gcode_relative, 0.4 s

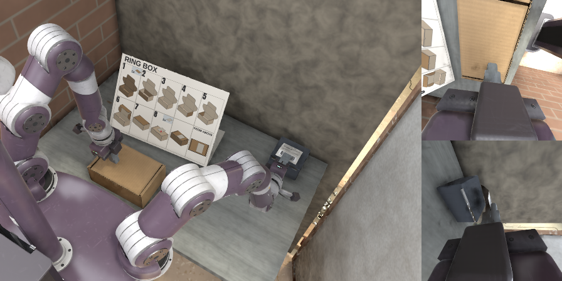R 622 -367 999, 98 0 -19, 19 0 98, 0. L 301 118 1000, 11 -7 -99, -99 0 -11, 0. Base. Camera -202 -430 2056, 56 24 -79, 49 -87 9

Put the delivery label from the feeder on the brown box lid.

T1 G91 G1 X-18.5 Y8.7 Z24.0 A0.0 B-1.0 C0.1 S0.0
